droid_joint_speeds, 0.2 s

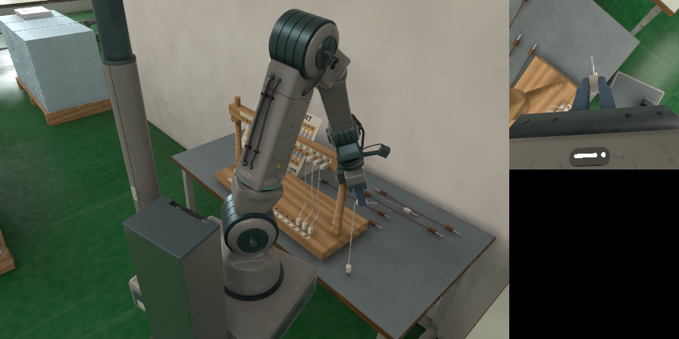R joints 46 11 37 137 -49 31 -86, 416 -129 334, 17 -31 -94, -88 -48 0, 13. Torso joints 610. Base. Camera -426 -365 977, 68 49 -55, 58 -81 0

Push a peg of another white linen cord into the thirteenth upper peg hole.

[-0.12, -0.15, 0.15, 0.16, 0.06, -0.09, -0.09, 1.00, 0.000, 0.000, 0.000, 0.00]
